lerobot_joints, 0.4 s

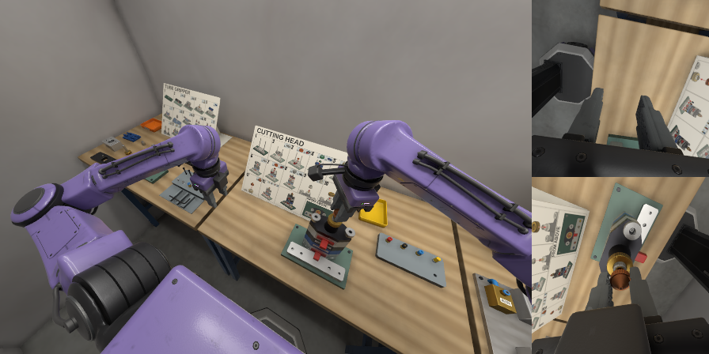R joints 92 20 107 102 -33 -135 -170, 420 -6 264, 0 0 -100, -84 -55 0, 24. L joints 151 98 42 137 -37 -131 1, 335 334 200, 0 0 -100, 100 0 0, 42. Torso joints 788. Base. Camera 120 39 654, 59 33 -73, 49 -87 0
{"right_j1.pos": 92.4, "right_j2.pos": 20.3, "right_j3.pos": 106.7, "right_j4.pos": 101.9, "right_j5.pos": -33.1, "right_j6.pos": -135.5, "right_j7.pos": -169.7, "right_grip.pos": 26, "left_j1.pos": 151.0, "left_j2.pos": 97.8, "left_j3.pos": 42.3, "left_j4.pos": 137.4, "left_j5.pos": -37.4, "left_j6.pos": -130.8, "left_j7.pos": 1.1, "left_grip.pos": 45, "t1.pos": 788.3, "forward.pos": 0.0, "left.pos": 0.0, "turn_left.pos": 0.0}

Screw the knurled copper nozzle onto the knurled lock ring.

{"right_j1.pos": 90.3, "right_j2.pos": 20.5, "right_j3.pos": 106.6, "right_j4.pos": 102.5, "right_j5.pos": -35.6, "right_j6.pos": -134.7, "right_j7.pos": -170.3, "right_grip.pos": 14, "left_j1.pos": 151.0, "left_j2.pos": 97.8, "left_j3.pos": 42.3, "left_j4.pos": 137.4, "left_j5.pos": -37.4, "left_j6.pos": -130.9, "left_j7.pos": 1.1, "left_grip.pos": 45, "t1.pos": 788.3, "forward.pos": 0.1, "left.pos": 0.0, "turn_left.pos": 0.0}
